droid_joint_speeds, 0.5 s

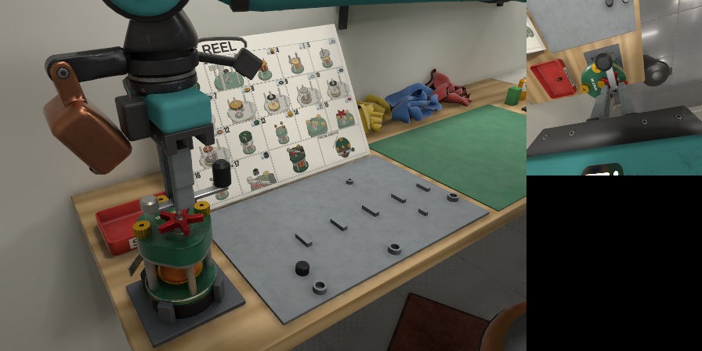R joints -25 19 71 0 89 -24, 781 334 177, 0 0 -100, -76 66 0, 17. Camera 579 667 409, 26 -83 -49, -96 -29 -2

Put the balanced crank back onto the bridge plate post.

[0.00, 0.00, 0.03, 0.00, -0.03, 0.00, 0.90]
